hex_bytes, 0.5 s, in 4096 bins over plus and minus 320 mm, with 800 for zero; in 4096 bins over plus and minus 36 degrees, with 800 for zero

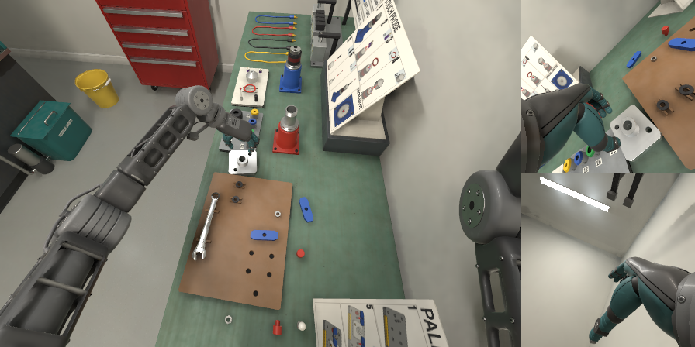R 199 -95 359, -13 37 92, 5 -92 38, 96, tips 15 -12 123, 21 106 124, 4 106 125, -13 107 122. L -65 595 444, 1 99 15, -99 -1 11, 49, tips 15 -15 124, 23 -78 125, 7 -78 125, -10 -40 66. Base. Head 6 60. Camera 1597, 0 87 50, 100 0 0

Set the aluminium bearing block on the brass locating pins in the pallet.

8008008008008008000008008008008008008008008008008008008008877F08C580080080072380480F8018007F48008007ED800800800800800800800800800
